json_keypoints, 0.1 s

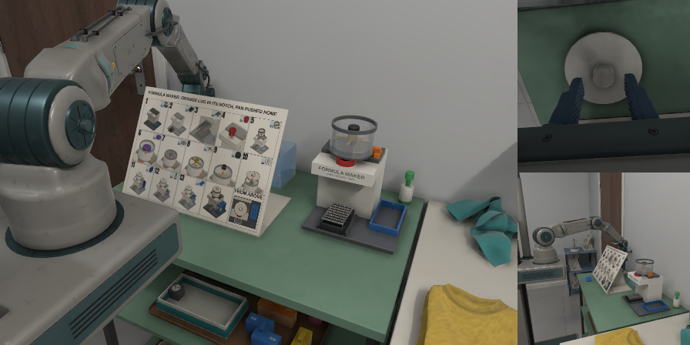R 699 213 55, 0 0 -100, -1 -100 0, 44. Base. Camera -264 -489 582, 79 40 -47, 45 -89 0
{"arm": {"points": [699.5, 213.8, 175.2, 699.4, 245.4, 55.1, 699.0, 181.4, 55.3]}, "base": [0.0, 0.0, 0.000]}

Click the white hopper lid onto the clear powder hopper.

{"arm": {"points": [699.5, 214.0, 173.5, 699.4, 245.6, 53.4, 699.0, 181.6, 53.6]}, "base": [0.1, 0.0, 0.000]}
